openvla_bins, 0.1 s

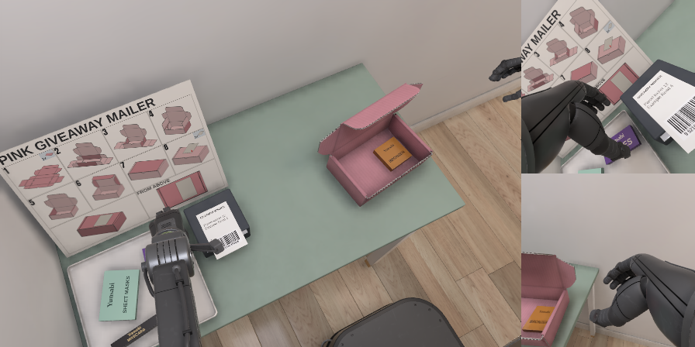R 533 -192 893, -60 45 66, -32 -89 31, 43, tips 13 11 105, 18 66 106, 3 67 106, -10 67 102, -23 68 92. L -168 129 852, 1 42 91, 37 84 -39, 65, tips 12 -1 105, 17 -78 106, 3 -78 106, -11 -78 102, -23 -79 90. Base. Camera 1738, 0 -41 -91

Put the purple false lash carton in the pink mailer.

128 128 128 128 128 128 136 128 128 128 128 128 128 128 128 128 128 128 128 128 128 128 119 134 140 127 129 129 205 128 128 128 128 128 128 128 128 128 128 128 128 128 128 128 128 128 128
